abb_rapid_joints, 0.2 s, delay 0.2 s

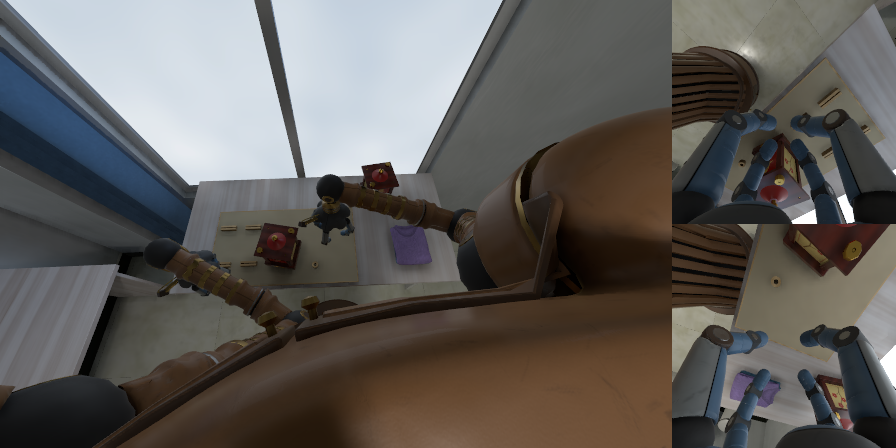R joints 68 40 -112 124 37 -104 99, 450 -141 1029, 0 -1 -100, 77 -63 0, 70, tips 0 -44 179, 45 0 179, 0 45 178, -44 0 179. L joints -87 25 121 123 -22 -108 -151, 431 339 997, 0 0 -100, 29 96 0, 36, tips 0 27 178, 28 0 179, 0 -28 179, -27 0 179. Torso joints 625. Camera 93 -23 1849, 41 -15 -90, -35 -94 0
T_ROB_R: MoveAbsJ [67.6,39.8,-111.9,123.9,37.3,-103.5,99.3], vmax, fine, tool0;
T_ROB_R: g_MoveTo 69.6;
T_ROB_R: Set_thumb [0.0,-44.5,179.1];
T_ROB_R: Set_index [44.5,-0.1,178.6];
T_ROB_R: Set_middle [-0.4,44.7,178.3];
T_ROB_R: Set_ring [-44.3,0.2,178.9];
T_ROB_L: MoveAbsJ [-86.6,25.4,120.7,122.9,-22.5,-107.8,-151.2], vmax, fine, tool0;
T_ROB_L: g_MoveTo 35.6;
T_ROB_L: Set_thumb [0.0,27.1,178.3];
T_ROB_L: Set_index [27.8,-0.3,178.6];
T_ROB_L: Set_middle [0.0,-28.1,179.0];
T_ROB_L: Set_ring [-27.4,0.2,178.6];
Set_torso [625.4];

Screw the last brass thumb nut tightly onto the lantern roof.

Stop;
